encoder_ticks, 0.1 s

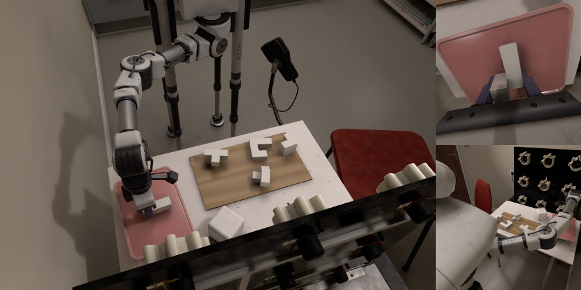R joints 63 101 -88 58 -82 98 -98, 787 -357 98, 0 0 -100, 100 8 0, 51. Torso joints 479. Base. Camera 1216 -295 902, -57 19 -80, 30 95 1
2759,3196,1047,2706,1117,3158,929,51,479,0,0,2048

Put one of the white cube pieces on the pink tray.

2761,3191,1045,2711,1115,3153,932,40,479,0,0,2048
